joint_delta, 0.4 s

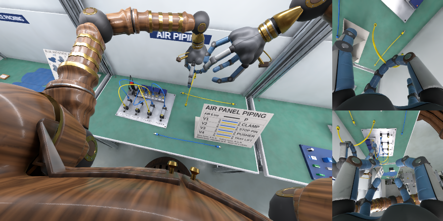R joints 60 107 -79 123 129 -59 -75, 540 -73 540, -3 58 -82, -68 59 44, 70, tips 0 -45 179, 45 0 178, 0 45 178, -45 0 178. L joints 25 96 -93 94 94 -77 -31, 718 -20 361, 8 -15 -99, 18 97 -13, 0, tips 0 7 164, 116 0 177, 0 -10 164, -116 0 177. Torso joints 444. Base. Camera 103 15 872, 49 13 -86, 25 -97 0

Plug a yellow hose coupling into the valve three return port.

R436491538371514407482501t500500500i500500500m500500500r500500500 L609510577545541513370500t500481483i500500500m500528474r501500500 B500500500
